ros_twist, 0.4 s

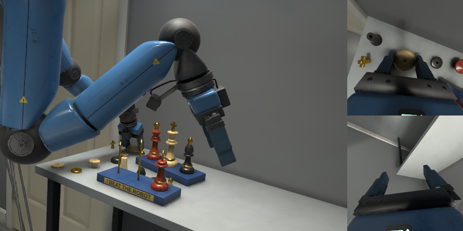R 376 -358 281, 41 -20 -89, 49 87 3, 94. L 647 438 25, 40 25 -88, 53 -85 0, 58. Base. Camera -95 -835 467, 58 79 -19, 81 -57 10

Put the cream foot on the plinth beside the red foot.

right_twist: {linear: {x: 0.000, y: 0.000, z: 0.000}, angular: {x: 0.00, y: 0.00, z: 0.00}}
right_gripper: {position: 0.094}
left_twist: {linear: {x: -0.035, y: -0.067, z: 0.152}, angular: {x: 0.00, y: 0.00, z: -0.01}}
left_gripper: {position: 0.048}
cmd_vel: {linear: {x: 0.000, y: 0.000}, angular: {z: 0.000}}
